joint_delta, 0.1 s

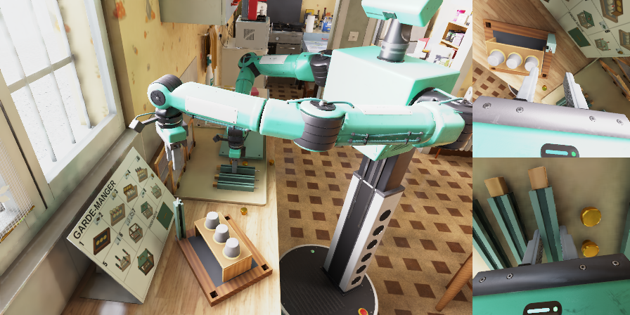R joints 60 70 -99 119 -120 64 -93, 403 -358 36, 0 0 -100, -51 -86 0, 25. L joints 95 -8 -89 36 -87 94 -130, 745 -70 352, -1 0 -100, 10 -99 0, 40. Torso joints 850. Base. Camera 896 623 837, -37 -74 -56, -90 43 4

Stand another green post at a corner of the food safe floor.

R534519504531527529495475 L499501500502500499501500 T501 B500500500
